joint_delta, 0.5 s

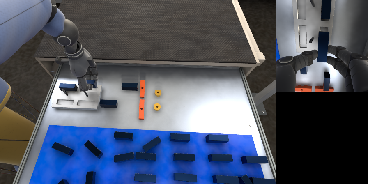R joints 116 -2 -101 108 -70 20 103, 552 240 91, 0 1 -100, -14 99 1, 18, tips 0 -19 176, 15 21 178, -15 21 178. Torso joints 625. Base. Camera 848 -98 670, -12 49 -86, 98 20 -3

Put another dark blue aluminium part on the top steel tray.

R506502444363500545355485t500524489i500480493m500480492 B500500500
